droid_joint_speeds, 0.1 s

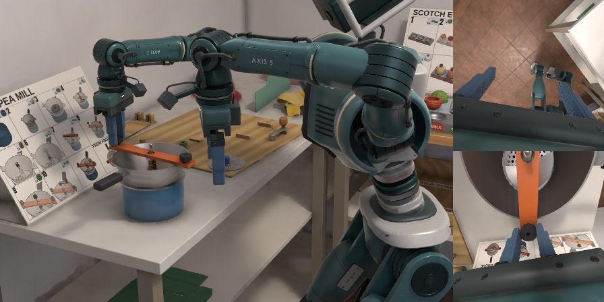R joints 97 24 -87 61 -87 98 -115, 587 -169 1026, 0 0 -100, 46 89 0, 26. L joints -20 127 37 108 127 -89 37, 382 303 1136, 0 0 -100, 0 -100 0, 110. Torso joints 380. Base. Camera 469 1555 1658, -8 -93 -37, -100 9 -3

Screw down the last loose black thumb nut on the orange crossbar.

[0.01, 0.03, -0.01, 0.05, 0.01, 0.00, 2.10, 1.00, 0.01, 0.00, 0.00, 0.01, 0.00, 0.00, 0.01, 0.00, 0.000, 0.000, 0.000, 0.00]
